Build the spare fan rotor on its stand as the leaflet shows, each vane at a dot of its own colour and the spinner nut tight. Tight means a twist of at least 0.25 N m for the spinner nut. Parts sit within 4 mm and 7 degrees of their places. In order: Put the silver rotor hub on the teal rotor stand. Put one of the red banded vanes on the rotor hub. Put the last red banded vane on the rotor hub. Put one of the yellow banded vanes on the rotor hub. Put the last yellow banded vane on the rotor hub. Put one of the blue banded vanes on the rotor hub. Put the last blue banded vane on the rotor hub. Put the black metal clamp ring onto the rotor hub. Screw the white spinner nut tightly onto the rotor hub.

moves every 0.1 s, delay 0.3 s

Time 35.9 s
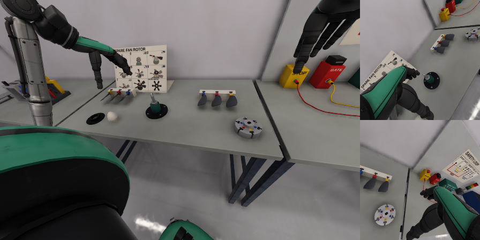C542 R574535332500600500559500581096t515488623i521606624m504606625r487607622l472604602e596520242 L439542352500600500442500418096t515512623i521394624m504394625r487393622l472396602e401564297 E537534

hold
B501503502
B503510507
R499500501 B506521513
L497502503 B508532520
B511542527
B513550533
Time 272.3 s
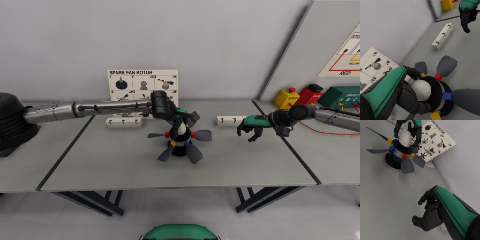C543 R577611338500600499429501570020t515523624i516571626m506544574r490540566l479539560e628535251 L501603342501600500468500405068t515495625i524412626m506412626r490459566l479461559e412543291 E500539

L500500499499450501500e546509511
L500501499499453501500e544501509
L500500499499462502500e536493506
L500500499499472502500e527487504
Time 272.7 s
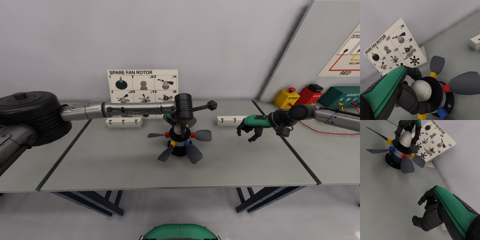C543 R577611338500600499429501570020t515523624i516571626m506544574r490540566l479539560e628535251 L501603342501600500528500404068t515495625i524412626m506412626r490459566l479461559e427546297 E500539

L500499499499485501500
hold
hold
Lt500501500i500499500
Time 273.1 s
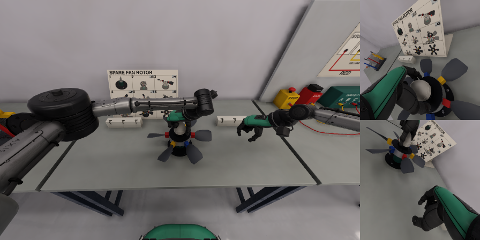C543 R577611338500600499429500570020t515523624i516571626m506544574r490540566l479539560e628535251 L501603342500600500580500440068t515495625i524412626m506412626r490459566l479461559e441544300 E500539

Lt500496500i500503500m500505500
hold
Lm500505500
Lt500497500i500504500m500505500
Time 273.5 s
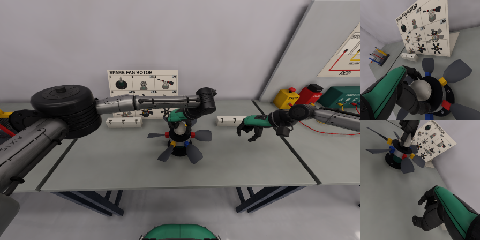C543 R577611338500600499429501570020t515523624i516571626m506544574r490540566l479539560e628535251 L501603342500600500583500444068t515495625i524412626m506412626r490459566l479461559e443544300 E500539

Lt500497500m500505500
Lt500497500i500504500m500505500
Lt500497500i500504500m500506500
Lt500496500i500504500m500501500
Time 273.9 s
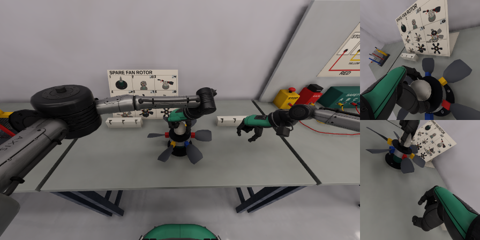C543 R577611338500600499429500570020t515523624i516571626m506544574r490540566l479539560e628535251 L501603342500600499583500444060t515491625i524415626m506418626r490459566l479461559e442544300 E500539

Lt500496500i500505500
Lt500496500i500505500
Lt500501500i500502500
Lt500494499i500504499m500505499
Lt501487498i499507499m500508498r500500497l500499498
Lt501482497i499509498m500510497l501500497
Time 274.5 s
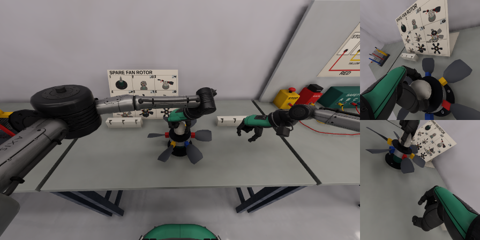C543 R577611338500600499429501570020t515523624i516571626m506544574r490540566l479539560e628535251 L501603342500600499583500444048t515485625i524422626m506422626r490459566l479461559e442544300 E500539

Lr500500497l501499497
Lt501483497i499510498m500510497r500500497l501499497
Li499510499m500510498
Lt501483497r500500497l500500498
L501499499r500499497l500500498
hold
Lr500499497l500499498
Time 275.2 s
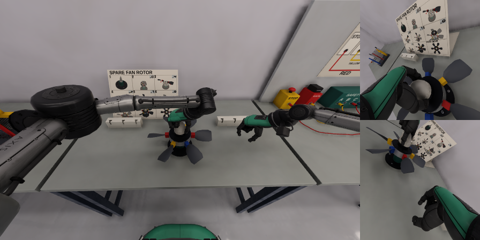C543 R577611338500600499429501570020t515523624i516571626m506544574r490540566l479539560e628535251 L501603342500600499583500444047t515484624i524423625m507423625r490459561l479460555e442544300 E500539

L501498499
L502498499
Lr500499499l500499499
hold
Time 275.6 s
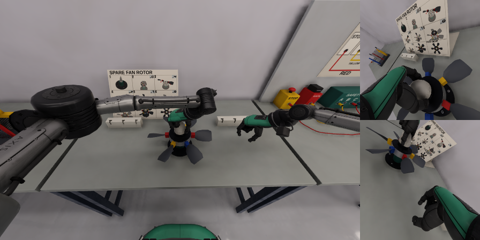C543 R577611338500600499429501570020t515523624i516571626m506544574r490540566l479539560e628535251 L501603342500600499583500444047t515484624i524423626m507422625r490458557l479459552e443544300 E500539

hold
L501499499500501499500
L501499499500507499500
L501499499500515500500
L501500499500524500500
L501500499500531500500
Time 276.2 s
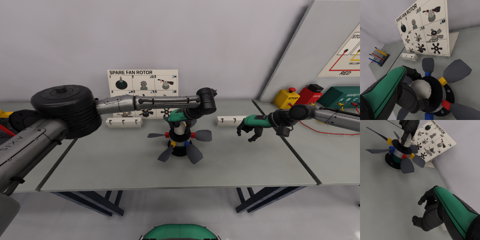C543 R577611338500600499429501570020t515523624i516571626m506544574r490540566l479539560e628535251 L501603342500600499582500443047t515484624i524423626m507422626r490458556l478458551e443544300 E500539

L501500499500534499500
L501501499500534499500
L501501499500534499500
L501501499500534500500
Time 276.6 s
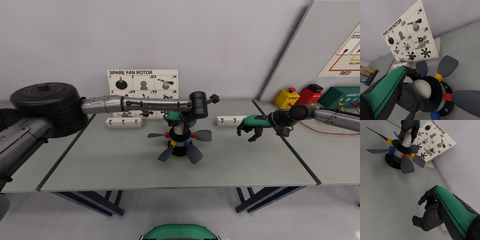C543 R577611338500600499429500570020t515523624i516571626m506544574r490540566l479539560e628535251 L501603342499600500557500418046t515484624i524423626m507422626r490458556l478458551e436542300 E500539

L501501499500534500500
L501501499500534500500
L501500499500534499500
L501500499499534499500
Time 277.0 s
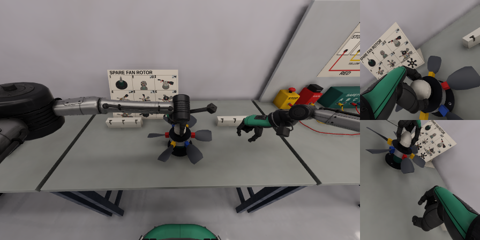C543 R577611338500600499429500570020t515523624i516571626m506544574r490540566l479539560e628535251 L501603342499600500512500401046t515484624i524423626m507422626r490458556l478458551e424541297 E500539

L501501500499533499500
L501501500500533500500
L501500499500534500500
L501500499500534500500
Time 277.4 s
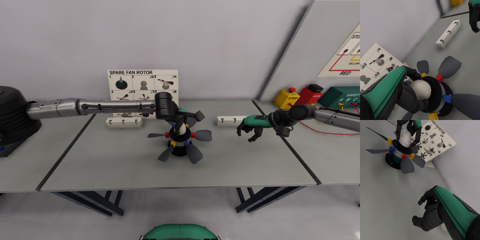C543 R577611338500600499429501570020t515523624i516571626m506544574r490540566l479539560e628535251 L502603342499600500469500405046t514484624i524423626m506422625r490458556l478458551e413540292 E500539

L501501500500534499500
L500501500500534499500
L500500500500533500500
L501500500500533500500
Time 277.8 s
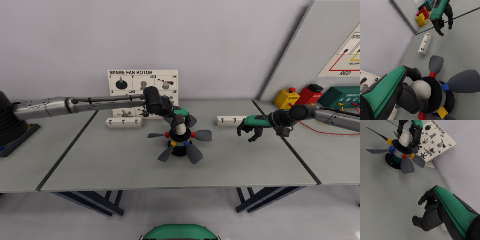C543 R577611338500600499429501570020t515523624i516571626m506544574r490540566l479539560e628535251 L502603342499600500429500430046t514485624i524424625m506423625r490458556l478458551e408540289 E500539

L501501500500534500500
L501501500500535500500
L501501499500535500500
L501500500500534500500
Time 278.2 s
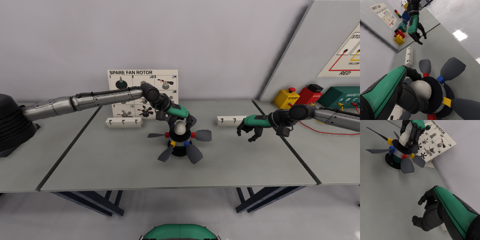C543 R577611338500600499429500570020t515523624i516571626m506544574r490540566l479539560e628535251 L501603342500600501405500470046t515486624i524425625m506424625r490458556l478458551e410543290 E500539

L501501500500534500500
L501501500500533500500
L501500499500527500500
L501500499500519501500
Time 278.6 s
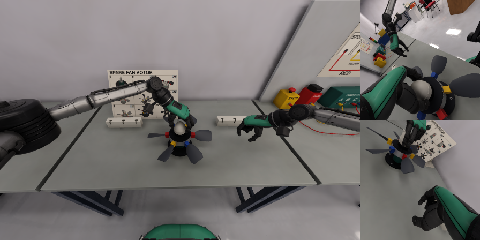C543 R577611338500600499429501570020t515523624i516571626m506544574r490540566l479539560e628535251 L502603342501600501403501524047t516486624i524425625m507425625r490458556l478458551e418548293 E500539

L501501500500510501500i499507498m499506498r499499499
hold
hold
hold
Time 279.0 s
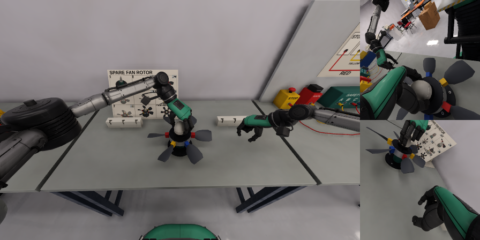C543 R577611338500600499429501570020t515523624i516571626m506544574r490540566l479539560e628535251 L502603342501600501416501555047t517486624i524425625m507425625r490457556l478458551e427550297 E500539

L501500500500500500500t498481497i499507499
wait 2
L501500500
Lt497484498i500506499m500505499
Lt499494500i500502500m500502500
Lt500501500i500499500m500499500
Lm500499500
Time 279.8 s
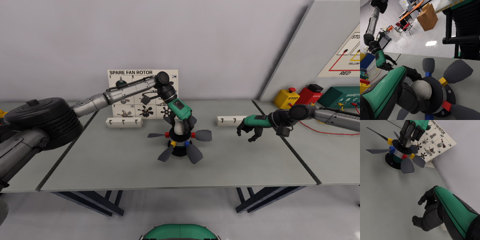C543 R577611338500600499429501570020t515523624i516571626m506544574r490540566l479539560e628535251 L502603342501600501417501556047t517486624i524425625m506425625r490457556l478458551e429550297 E500539

Lt500501500i500498500m500498500
Lt500501500i500497500m500497500
Lt499504500i500494500m500493500r500501501l500500501
Lt498507500i500491500m500491500r500502504l501502503
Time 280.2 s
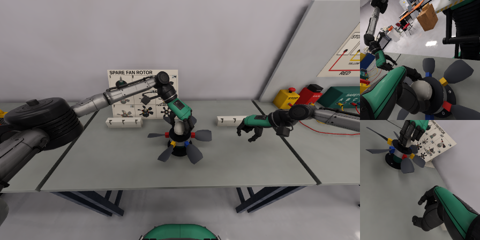C543 R577611338500600499429501570020t515523624i516571626m506544574r490540566l479539560e628535251 L502603342502600501417501556050t517489624i524424625m506424625r490457556l478458551e428550297 E500539

Lt498506500r500501503l501502505
Lt499501500r500501506l500501503
Lm500498500l500500502
Lr500500502l500500502
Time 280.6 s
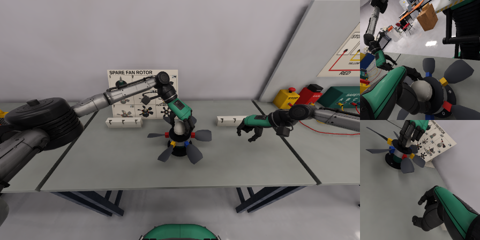C543 R577611338500600499429500570020t515523624i516571626m506544574r490540566l479539560e628535251 L502603342501600501417501556057t517491624i524419625m506419625r490457556l478458551e429550297 E500539

Lr500500502
Lr500500502l500500502
hold
Lr500500502l501500502
hold
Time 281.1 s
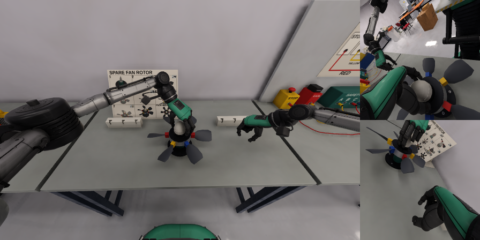C543 R577611338500600499429500570020t515523624i516571626m506544574r490540566l479539560e628535251 L502603342501600501417501556066t516494624i524414625m506413625r490459562l478460556e429550297 E500539

L499500500r500501501
L498500500r500501501l500501501
hold
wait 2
L500499500500493500500
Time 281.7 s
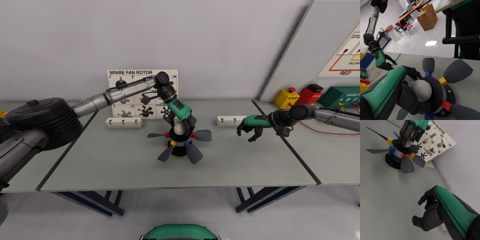C543 R577611338500600499429500570020t515523624i516571626m506544574r490540566l479539560e628535251 L501603342501600501417501556066t516494624i524414625m506413625r490460566l478461559e428550297 E500539

L500498500500483500500
L500498500500471500500
L500499500500462500500e466495488
L499499500500457500500
L499498499500456500500
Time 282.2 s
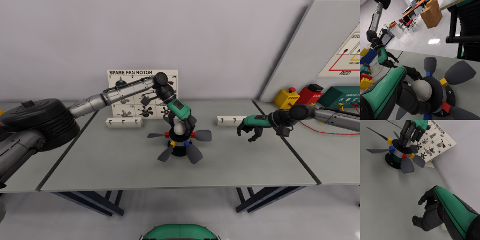C543 R577611338500600499429500570020t515523624i516571626m506544574r490540566l479539560e627535251 L501603342501600501411500546066t516494624i524414625m506413625r490460566l478461560e425550296 E500539

L500499499500456499500
L501500499500456499500
L500500500500457499500e491484496
L500499500500457500500
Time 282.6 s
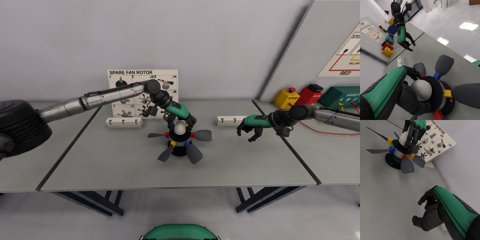C543 R577611338500600499429500570020t515523624i516571626m506544574r490540566l479539560e628535251 L501603343499600501400499490066t516494624i524414625m506413625r490460566l478461560e412547291 E500539

L501499500500457500500
L501500499500456500500
L500500500500456500500
L500500501500455500500e524503513
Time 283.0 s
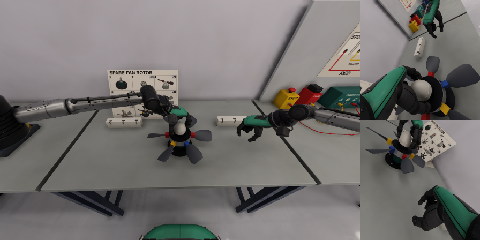C543 R577611338500600499429500570020t515523624i516571626m506544574r490540566l479539560e628535251 L501603342500600500424500435066t516494624i524414625m506413625r490460566l478461560e407542289 E500539

L500500501500455501500
L500500500500455501500
L500499500499455501500e538505513
L500500500499455501500
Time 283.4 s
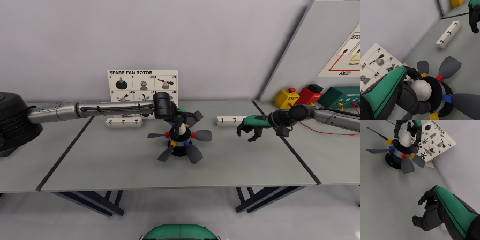C543 R577611338500600499429501570020t515523624i516571626m506544574r490540566l479539560e628535251 L501603342501600500477500403066t516494624i524414625m506413625r490460566l478461560e413543292 E500539

L500500499499456501500
L500501498499457501500e540504508
L500501498499463501500e535493507
L500500499499472502500e528486505
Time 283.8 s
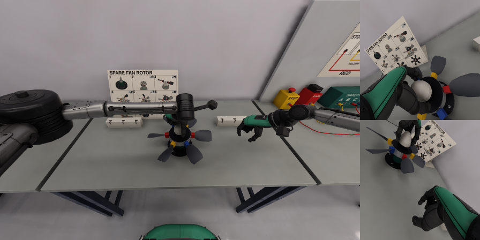C543 R577611338500600499429500570020t515523624i516571626m506544574r490540566l479539560e628535251 L501603343501600500539500408066t516494624i524414625m506413625r490460566l478461560e427545298 E500539

L500499499499484501500
hold
L499500499
L499500500
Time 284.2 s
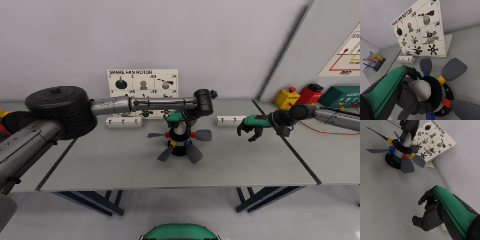C543 R577611338500600499429501570020t515523624i516571626m506544574r490540566l479539560e628535251 L501603342500600500579500439066t516494624i524414625m506413625r490460566l478461560e441543300 E500539

hold
hold
Lt499495500i500506500m500505500
hold
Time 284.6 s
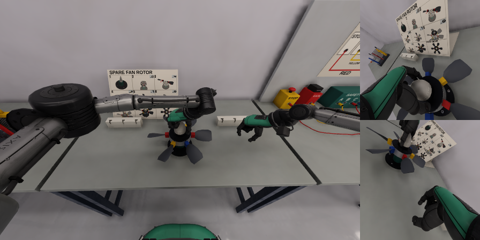C543 R577611338500600499429500570020t515523624i516571626m506544574r490540566l479539560e628535251 L501603342500600500583500444066t516494624i524414625m506413625r490460566l478461560e442543300 E500539

Lt500495500i500506500m500505500
Lt500496500i500505500m500505500
Lt500496500i500505500m500505500
Lt500496500i500505500m500505500
Lt500496500i500499500m500505500
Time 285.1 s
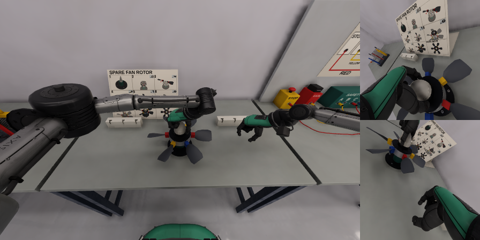C543 R577611338500600499429500570020t515523624i516571626m506544574r490540566l479539560e628535251 L501603342500600500582500443056t515489624i524419625m506417625r490460566l478461560e442543300 E500539

Lt500498500i499501500m500501500
Lt500491499i499505500m500503499r500500498l501499498
Lt501485498i499509499m500507498r500500497
Lt501483498i499509499m500508498l501499497
Lt501482497i499511498m500510498r500500497
Lr500500497l501500498
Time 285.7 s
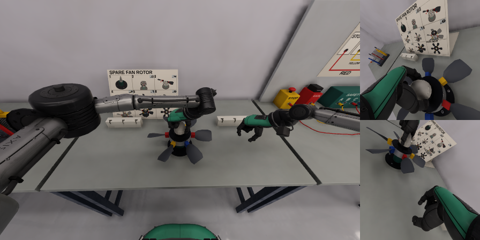C543 R577611338500600499429500570020t515523624i516571626m506544574r490540566l479539560e628535251 L501603342500600500582500443049t515486624i524422625m506422626r490460566l478461559e442543300 E500539

Lr500500497l500500498
Lr500500497l500500498
L500500500500503500500
L500500500500509500500r500499497l500499498
L500500500500518500500
L500501499500527500500
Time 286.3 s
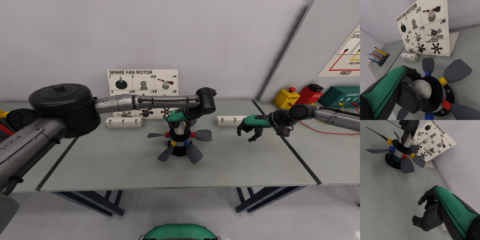C543 R577611338500600499429501570020t515523624i516571626m506544574r490540566l479539560e628535251 L501603342500600499582500443047t515484624i524423625m506423625r490460560l479460554e442543300 E500539

L500501499500532500500i499510499r500499498l500499498
L500501500500534500500
L500500500500534500500
L500500500500534500500r500498499
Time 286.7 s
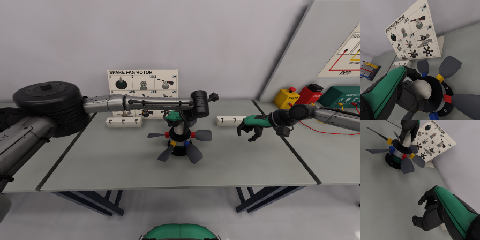C543 R577611338500600499429500570020t515523624i516571626m506544574r490540566l479539560e628535251 L501603342500600500562500422047t515484624i524423625m506423625r490459558l478459553e437542300 E500539

L500501500500534499500
L500501499500534499500
L500500499500534499500
L500501500500534500500
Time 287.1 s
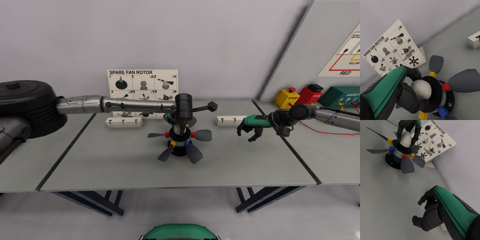C543 R577611338500600499429500570020t515523624i516571626m506544574r490540566l479539560e628535251 L501603342499600500519500402047t515485624i524423625m506423625r490458556l478458551e425540297 E500539

L500501500500534500500
L500500499500534500500
L500500500500534499500
L500501500500534499500
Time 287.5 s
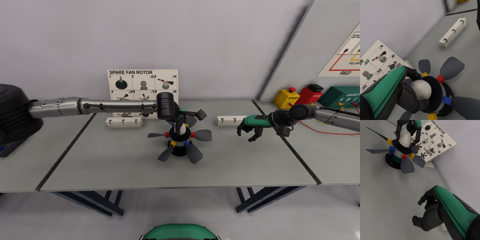C543 R577611338500600499429500570020t515523624i516571626m506544574r490540566l479539560e628535251 L501603342499600500470500405047t515485624i524424625m506423625r490457556l478458551e414540293 E500539

L500501500500534500500
L500500500500534500500
L500500500500534500500
L500501500500534500500
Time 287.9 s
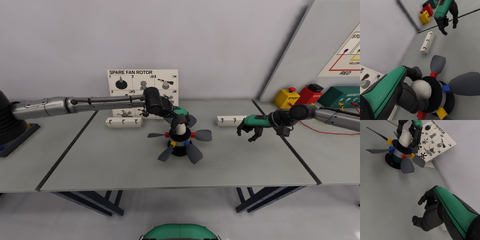C543 R577611338500600499429500570020t515523624i516571626m506544574r490540566l479539560e628535251 L501603342500600500429500430047t515485624i524424625m506423625r490457556l478458551e408539289 E500539

L500501500500534500500
L500501500500534500500
L500501500500535500500
L500501500500535500500
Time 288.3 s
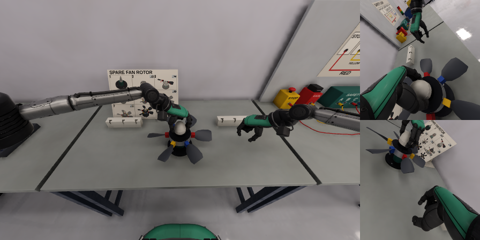C543 R577611338500600499429500570020t515523624i516571626m506544574r490540566l479539560e628535251 L501603342500600500406500465047t515485624i524424625m506423625r490457556l478458551e409542290 E500539

L500501500500535500500
L500501500500535500500
L500500500500534500500
L500501500500534501500
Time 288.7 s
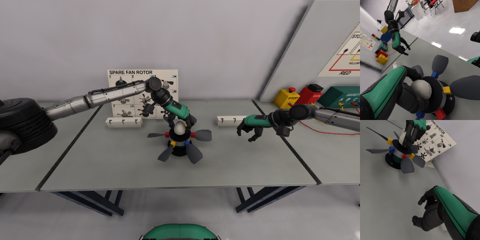C543 R577611338500600499429501570020t515523624i516571626m506544574r490540566l479539560e628535251 L501603342501600500402501519047t516485624i524424626m506424625r490457556l478458551e416547293 E500539

L500501500500535501500t499482497m500508498
L500501500500535501500
L500500500500531501500
L500500500501525501500
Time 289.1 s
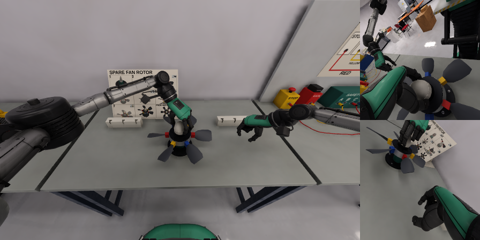C543 R577611338500600499429501570020t515523624i516571626m506544574r490540566l479539560e628535251 L501603342501600500422501563047t516485624i524424626m506424625r490457556l478458551e429549297 E500539

L500500500501517501500
L500500500500508501500
hold
hold
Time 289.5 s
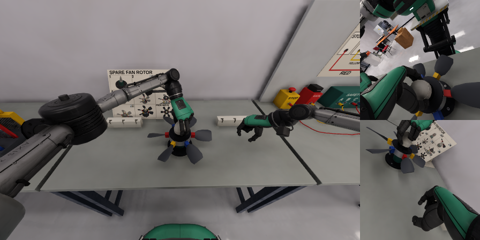C543 R577611338500600499429501570020t515523624i516571626m506544574r490540566l479539560e628535251 L501603342502600500453501588047t516485624i524424626m506424625r490457556l478458551e443548300 E500539

Lt499485498i500507499m500506499
Lt499494500i500503500m500502500
Lt500501500i500499500m500499500
Lt500501500
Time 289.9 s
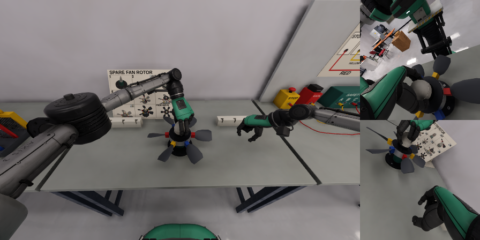C543 R577611338500600499429501570020t515523624i516571626m506544574r490540566l479539560e628535251 L501603342502600500456501590047t516485624i524424626m506424625r490457556l478458551e446548300 E500539

L500501500t500502500i499498500m500498500
Lt500502500i500498500m500498500
Lt500505500i500494500m500494500r500501501l500500501
Lt500507500i500491500m500492500r500502504l501502503
Lt500505500i500493500l500501503
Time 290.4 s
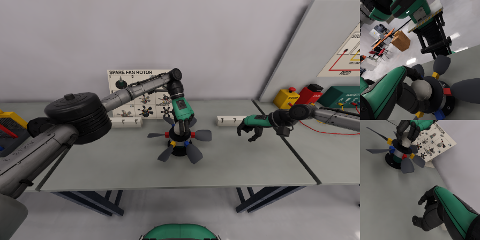C543 R577611338500600499429500570020t515523624i516571626m506544574r490540566l479539560e628535251 L501603342501600500456501590052t516488625i524421626m506421626r490457556l478458551e446548300 E500539

Lr500501506l501502505
Lr500501505l500501503
Lt499500500r500501504l500500502
Ll500500502
